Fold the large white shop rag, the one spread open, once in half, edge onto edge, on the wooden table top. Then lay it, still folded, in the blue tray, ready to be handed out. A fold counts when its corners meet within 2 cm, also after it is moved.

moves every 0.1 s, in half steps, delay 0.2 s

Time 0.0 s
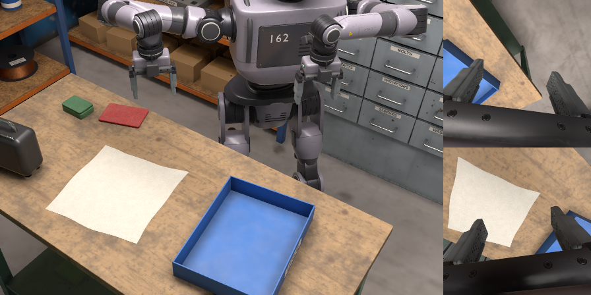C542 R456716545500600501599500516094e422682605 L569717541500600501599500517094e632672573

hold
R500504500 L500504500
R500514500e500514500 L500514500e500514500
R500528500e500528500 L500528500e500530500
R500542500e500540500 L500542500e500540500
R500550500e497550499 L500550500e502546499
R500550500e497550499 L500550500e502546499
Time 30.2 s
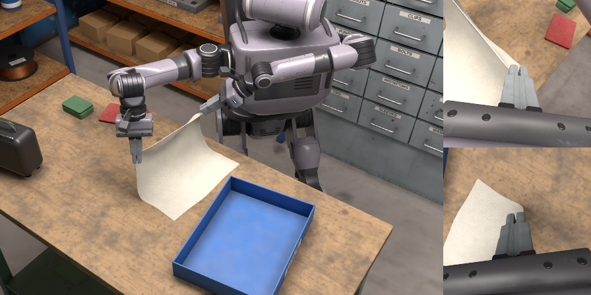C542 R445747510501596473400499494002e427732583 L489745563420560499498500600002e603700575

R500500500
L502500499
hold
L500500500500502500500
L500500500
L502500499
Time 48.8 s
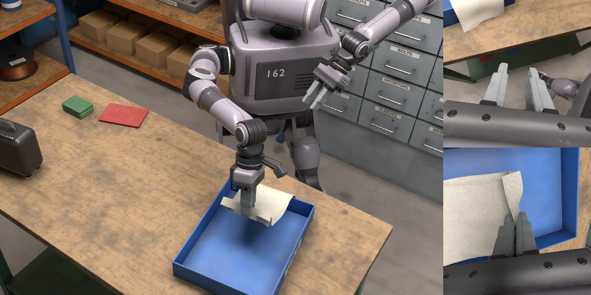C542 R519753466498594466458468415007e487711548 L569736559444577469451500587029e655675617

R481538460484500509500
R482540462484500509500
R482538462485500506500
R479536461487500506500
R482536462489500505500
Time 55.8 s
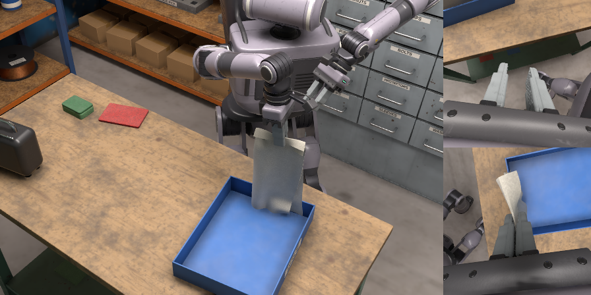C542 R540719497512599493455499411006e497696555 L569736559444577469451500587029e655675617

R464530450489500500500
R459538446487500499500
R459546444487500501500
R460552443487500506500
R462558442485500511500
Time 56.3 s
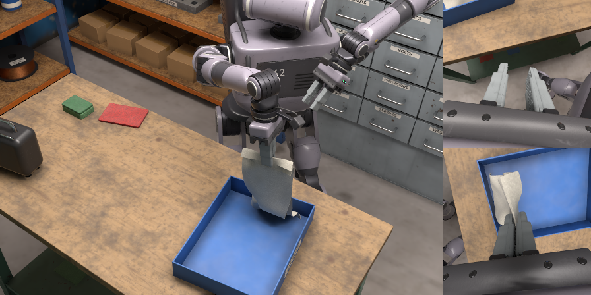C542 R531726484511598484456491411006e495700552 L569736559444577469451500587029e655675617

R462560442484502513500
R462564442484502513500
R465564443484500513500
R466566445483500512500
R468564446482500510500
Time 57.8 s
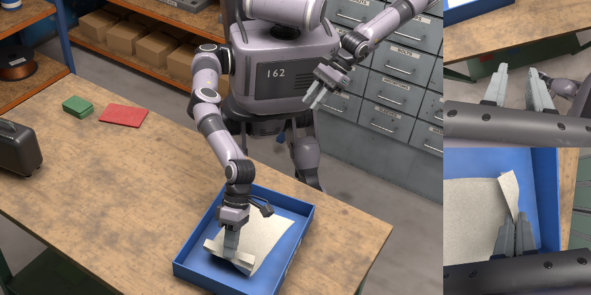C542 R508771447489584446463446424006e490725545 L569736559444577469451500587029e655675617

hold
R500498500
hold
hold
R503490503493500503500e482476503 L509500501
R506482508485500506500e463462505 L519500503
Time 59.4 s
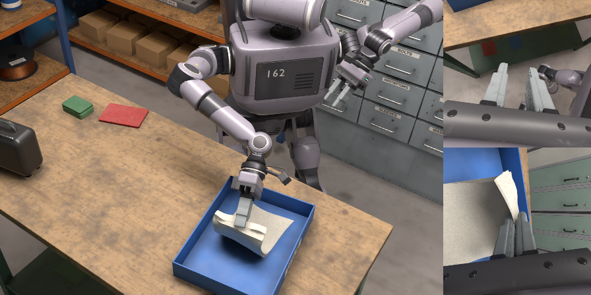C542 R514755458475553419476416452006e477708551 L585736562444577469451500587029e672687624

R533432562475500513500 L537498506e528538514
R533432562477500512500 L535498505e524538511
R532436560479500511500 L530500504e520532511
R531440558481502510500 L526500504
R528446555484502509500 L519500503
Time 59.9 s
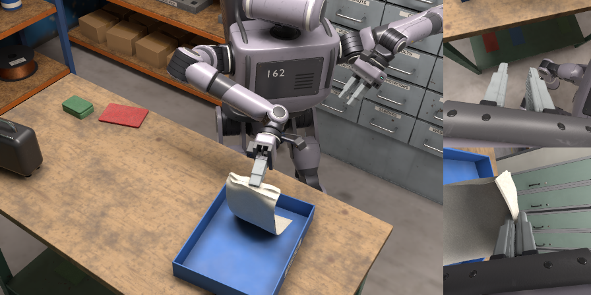C542 R524734476470527408488404476006e477698555 L597736564444577469451500587029e681699628

R528450555486500508500 L513500501
R527454554487500506500 L511500500
R526456550489500505500e525466524 L510500502
R523460543493500505500e522468525 L508500503
R518466536497500503500e515476520 L505500502
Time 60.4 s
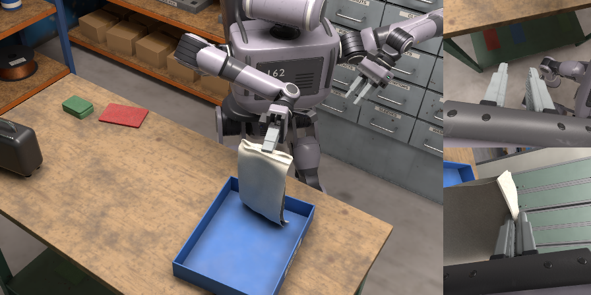C542 R531720491469512406494401490006e482690560 L602736564444577469451500587029e684704630

R512474528498502501500 L504500498
R510478519
R507488510
R502496504
L500500500
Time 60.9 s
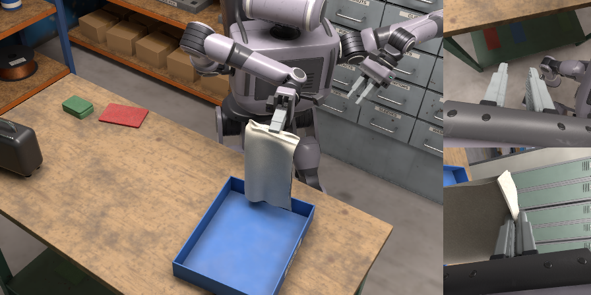C542 R535712499468508406496400492006e486683565 L603736564444577469451500587029e684705631

hold
hold
hold
hold
hold
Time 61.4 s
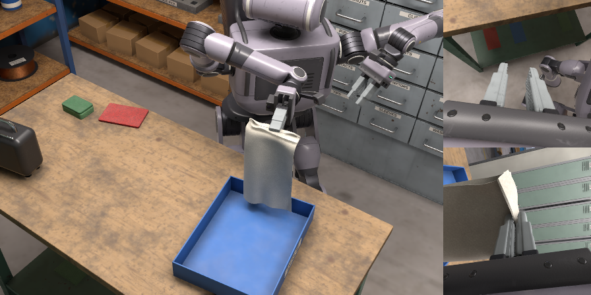C542 R535712499468508406496400492006e486683565 L603736564444577469451500587029e684705631

hold
hold
hold
hold
hold
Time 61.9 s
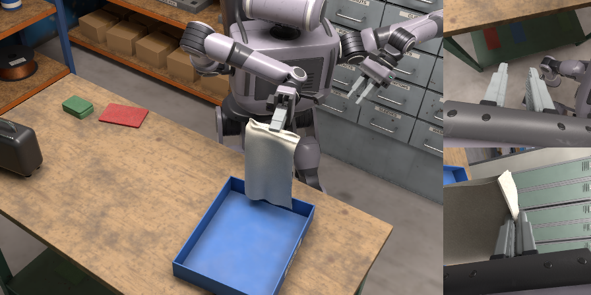C542 R535712499468508406496400492006e486683565 L603736564444577469451500587029e684705631

hold
hold
hold
hold
R502510504500498500500
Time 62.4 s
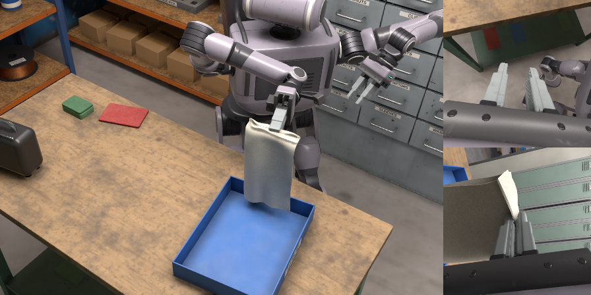C542 R535712499468508406496400492006e486683565 L603736564444577469451500587029e684705631

R504520505
R495522489
R487520471
R478520459
R476524454502498499500
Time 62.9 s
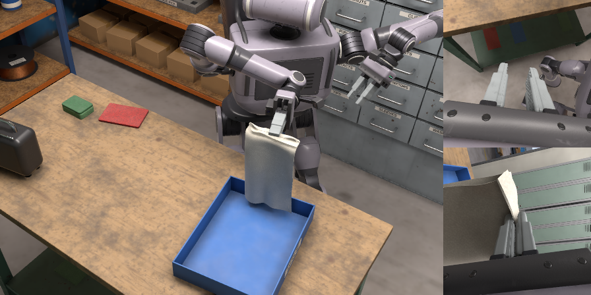C542 R535716498468509405496400492006e486684564 L603736564444577469451500587029e684705631

R473530446506498498500
R469538442507500497500
R470548439510500493500
R470556441512500493500
R470560441515500494500
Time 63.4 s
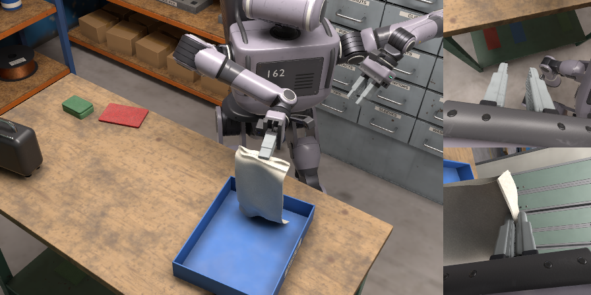C542 R529723486469512406495401489006e482690560 L603736564444577469451500587029e684705631

R470562441518500492500
R471566443521498489500
R473568446523498488500
R473568446525500487500e496532485
R476566449525500487500e501530487
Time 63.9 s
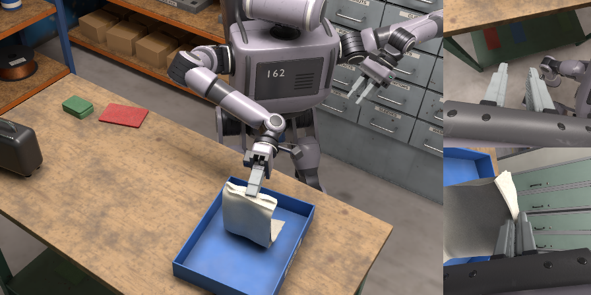C542 R520742468471532410486405471006e478700554 L603736564444577469451500587029e684705631

R479558457523498488500
R482548464521498489500
R486540471519500490500
R490536476519500490500
R489534479520500491500
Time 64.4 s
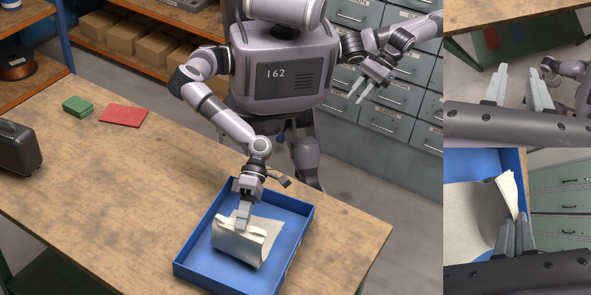C542 R514756457475552418477415453006e477709550 L603736564444577469451500587029e684705631

R489534479520500491500
R491532480518500490500
R490530482516500491500
R492528486517500493500
R494528487517500493500
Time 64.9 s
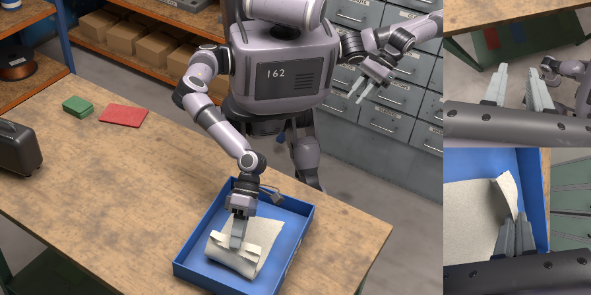C542 R511767450481569430469428438005e480716547 L603736564444577469451500587029e684705631

R495524489512500493500
R494520492510500493500
R498510494
hold
hold
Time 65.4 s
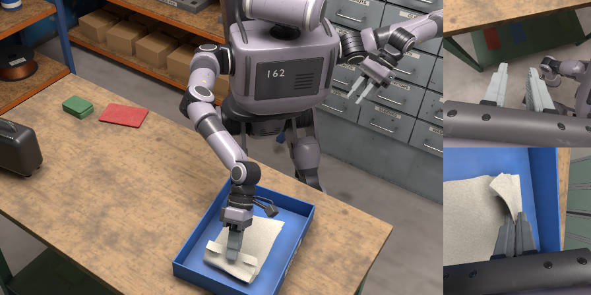C542 R509773447486578439465438430005e485723545 L603736564444577469451500587029e684705631

hold
R498478501
R499456503497500503500
R502438510495500504500
R506428519492500506500
R515422535485500506500
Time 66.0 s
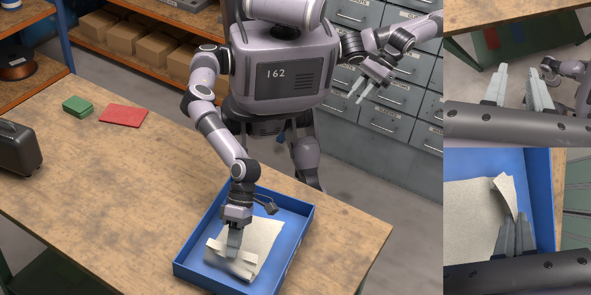C542 R509768447485577438465437430005e485721546 L603736564444577469451500587029e684705631

R523420549482500508500
R528422555481500510500
R530424559481500510500
R531430563479500511500e491442530
R533434566477502512500
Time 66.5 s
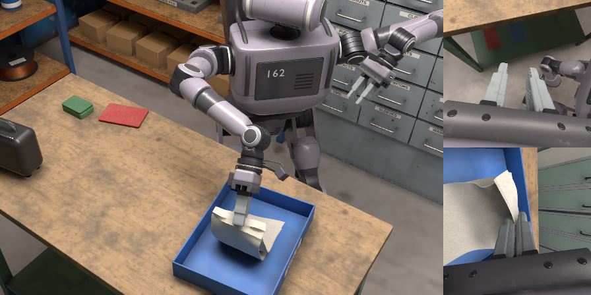C542 R514748457480566428471426440005e477707551 L603736564444577469451500587029e684705631

R535438568479502511500
R535440566481500510500
R530448561482500510500
R529454557483500507500
R530458555485500506500
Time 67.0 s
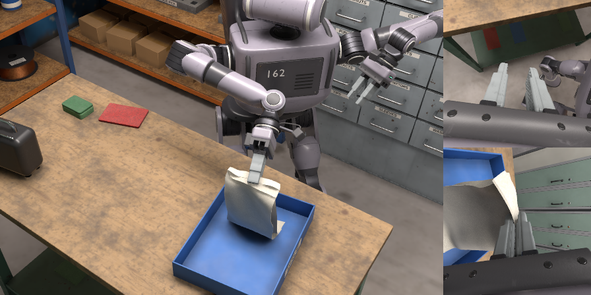C542 R523730475474548416479413456005e476693559 L603736564444577469451500587029e684705631

R527460554486500508500
R526464550486500508500
R524466546487500506500
R522470541491502504500
R519474535493502505500
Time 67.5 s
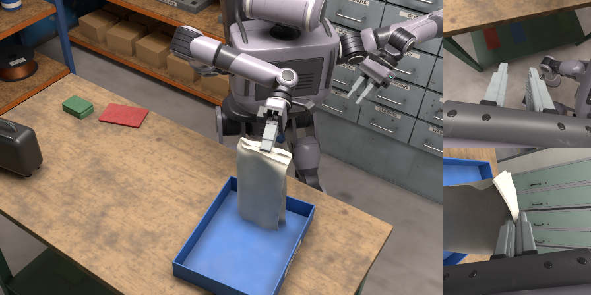C542 R530719489472535411485407468005e479685564 L603736564444577469451500587029e684705631

R515480530493500505500
R511484526494500502500
R506492515496500502500
hold
hold
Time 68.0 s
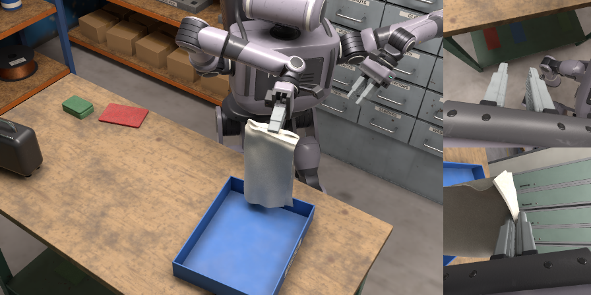C542 R535712499470526408488404476005e483681568 L603736564444577469451500587029e684705631

hold
hold
hold
hold
R500498500
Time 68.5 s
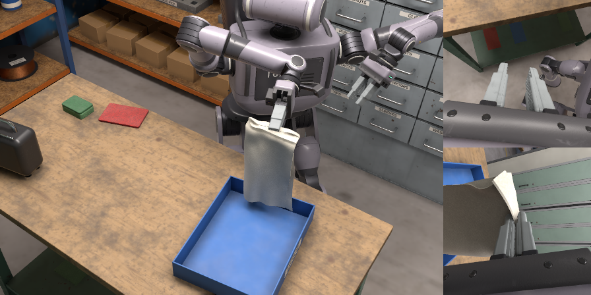C542 R535712500470526408489403477005e484681568 L603736564444577469451500587029e684705631

hold
hold
hold
hold
hold
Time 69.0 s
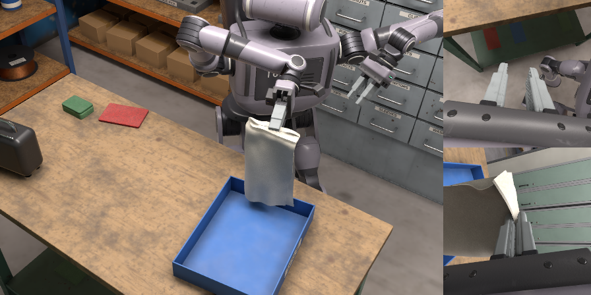C542 R535711500470526408489403477005e483681568 L603736564444577469451500587029e684705631

hold
hold
hold
hold
hold
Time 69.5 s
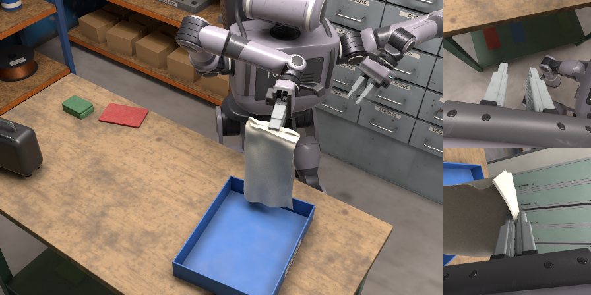C542 R535711500470526408489403477005e483681568 L603736564444577469451500587029e684705631

hold
hold
hold
hold
hold
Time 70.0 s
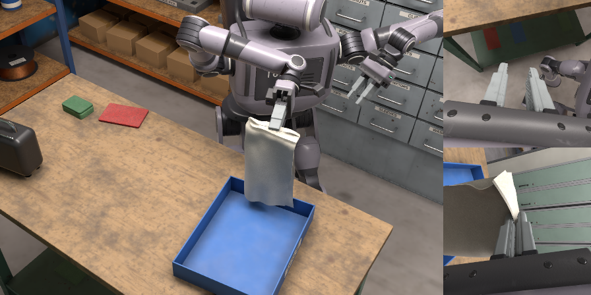C542 R535711500470526408489403477005e483681568 L603736564444577469451500587029e684705631

hold
hold
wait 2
R505512507e507496501
R508522514501500497500
R506522508505500496500
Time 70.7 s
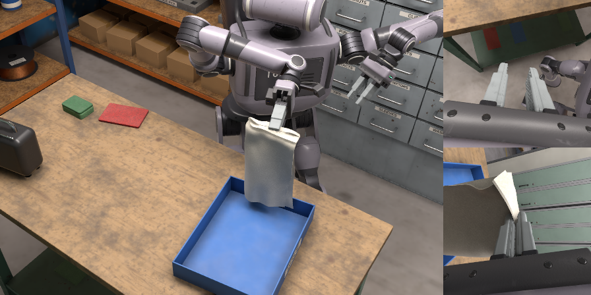C542 R535711500470526408489403477005e483681568 L603736564444577469451500587029e684705631

R502520499508500494500
R496514491513500494500
R492510486517500493500
R490510481521500489500
R488512477525500487500
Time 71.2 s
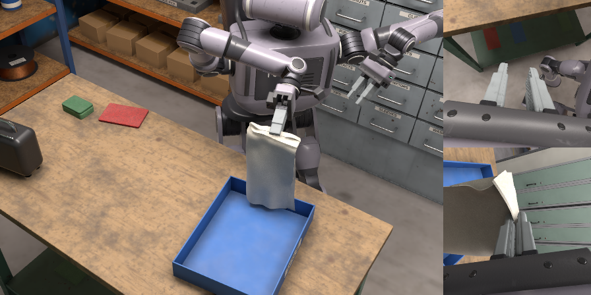C542 R536717501471532410485406471005e484681567 L603736564444577469451500587029e684705631

R487514475529498486500
R490518476530498483500
R488522477532500482500
R488524477532500484500
R487526475534500483500
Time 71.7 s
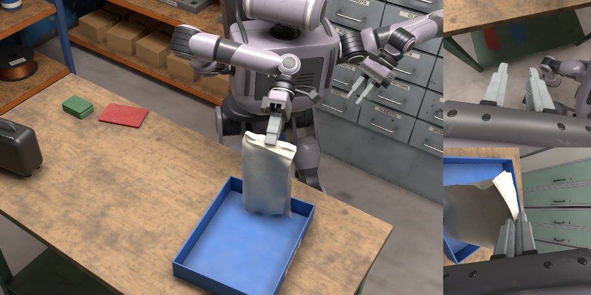C542 R533720495477556421474418449005e478686564 L603736564444577469451500587029e684705631

R487528475532498484500
R486530473532498484500
R485534470532500484500
R481542460530500485500
R478548453527500486500
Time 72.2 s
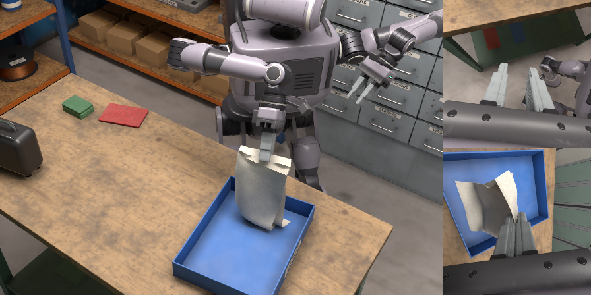C542 R530727488488581442464442427005e476693559 L603736564444577469451500587029e684705631

R473556446523500488500
R470560441518500490500
R470562439
R470562441498500501500
R470560441492500506500
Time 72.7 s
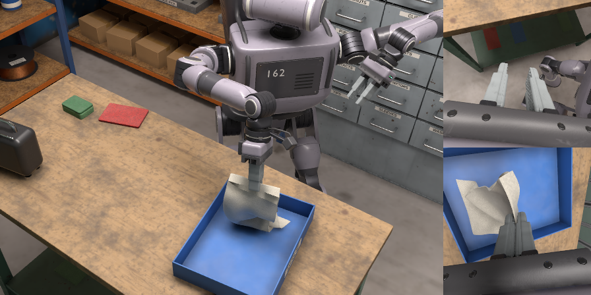C542 R523741475498593464458466416005e482704551 L603736564444577469451500587029e684705631

R471558443488500507500
R473554446485502506500
R475550452485500506500
R479546457486500508500
R480544458484500509500
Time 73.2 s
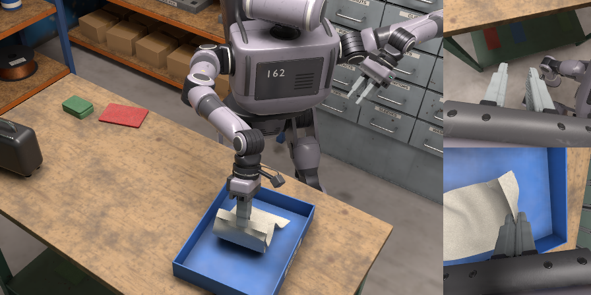C542 R516756461495591459459461418005e486715547 L603736564444577469451500587029e684705631

R482542464485500506500
R484538468489500505500
R487530475491500504500
R491526480493500503500
R493514490
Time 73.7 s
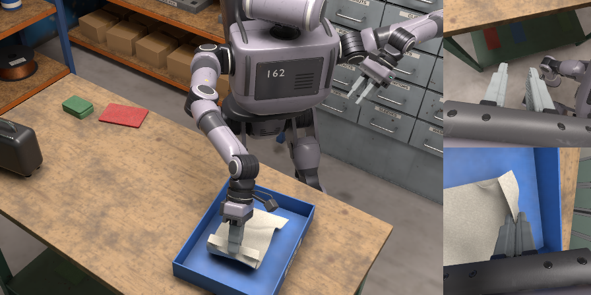C542 R510769449490584447462447424005e489723545 L603736564444577469451500587029e684705631

R498504496498500501500
R500498500
hold
hold
hold
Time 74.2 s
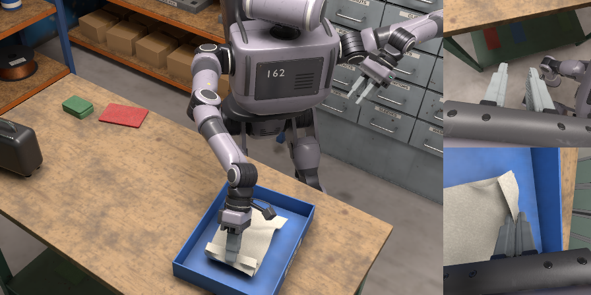C542 R509773446488582444463444426005e490726545 L603736564444577469451500587029e684705631

R494500502500504500500
R488500503500508500500
R485500504500510500500
R483500507500512500500
R485500506500510500500
R489500505500508500540
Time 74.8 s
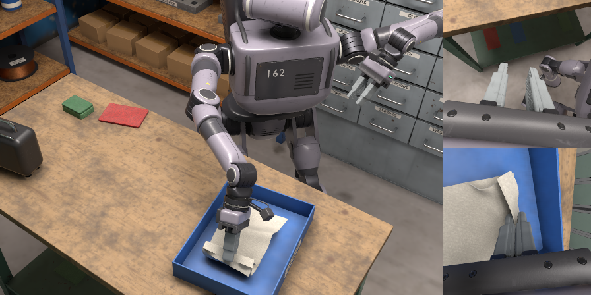C542 R507773447486582444460444427005e489725545 L603736564444577469451500587029e684705631

R494500502500504500540
R498498501500502500540
R500498500500500500540
R502498499500500500540
R500498500500500500539
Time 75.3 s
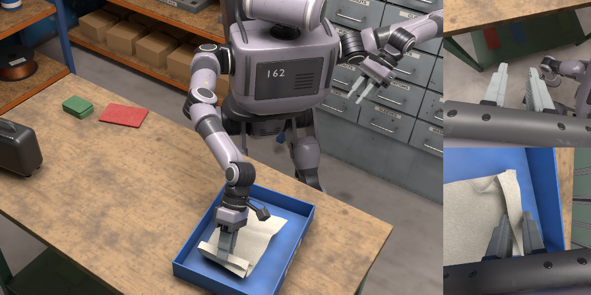C542 R505773448482582446455444430034e487724545 L603736564444577469451500587029e684705631

R501494502
R502482504
R504468505499498503500
R505452507497496503500
R509442511499496503496
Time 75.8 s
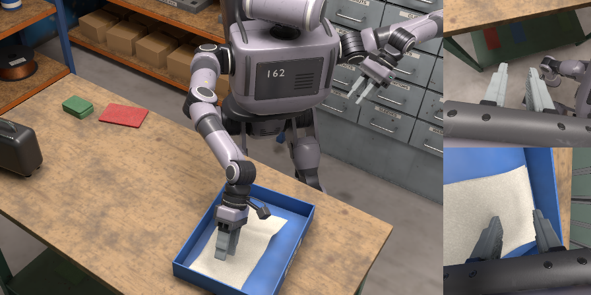C542 R505771448482582446455444430046e487723545 L603736564444577469451500587029e684705631

R532446528507494497500
R556460545518494490492
R569474555526494485500
R572482556530494483496
R566488552527494486500
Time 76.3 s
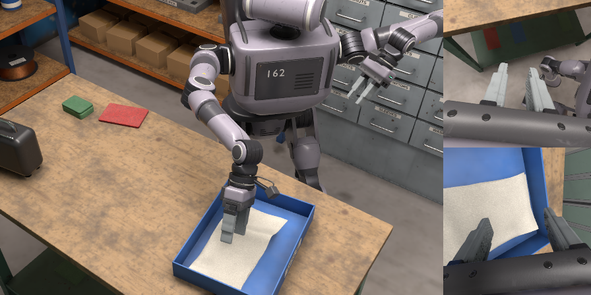C542 R510759453485584447458446427076e487715547 L603736564444577469451500587029e684705631

R556490545523494488500
R544490536519496490500
R533492527514498492500
R520498516
R506500504502500499497
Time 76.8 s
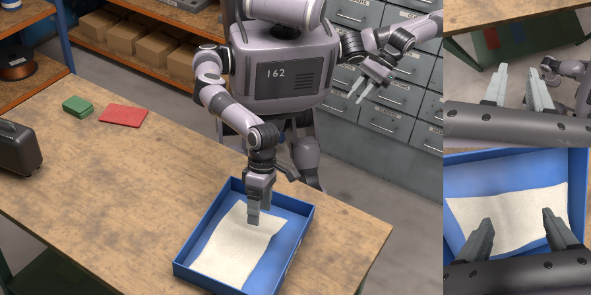C542 R528754467500595470457472414072e495713547 L603736564444577469451500587029e684705631

R499500498500500500497
R500500500
R500500500500500500497
R497500499500500500497
R500500500
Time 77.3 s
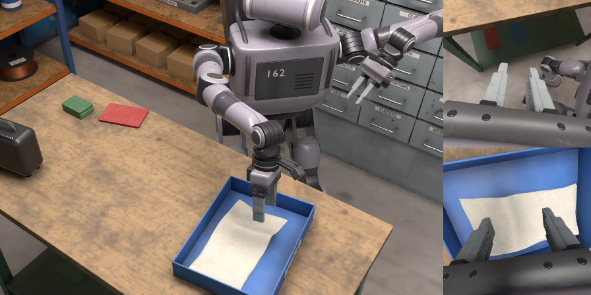C542 R530753469501596472457476413072e496713547 L603736564444577469451500587029e684705631

R500500500
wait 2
R499516513504500494487
R498534527508498488464e444502500
R497548538512498482500
R498554546513498479477
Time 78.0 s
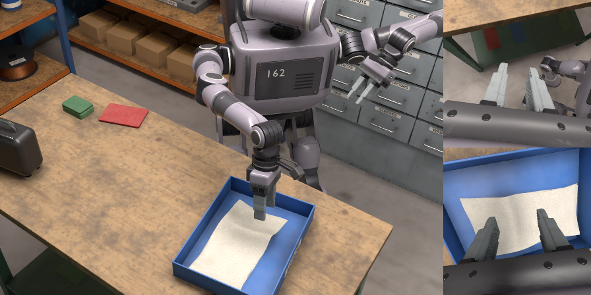C542 R530755470503596474456477413056e494713547 L603736564444577469451500587029e684705631

R498560551514498477500
R499560548515498478497
R501558539511498485500
R505552526505500491495
R504546515
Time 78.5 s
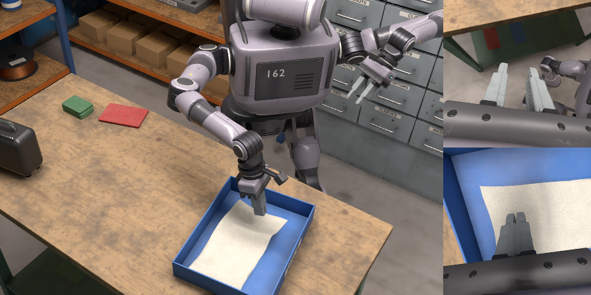C542 R530769482521597485455496411002e474719548 L603736564444577469451500587029e684705631

R504540509
R502524506
hold
hold
hold
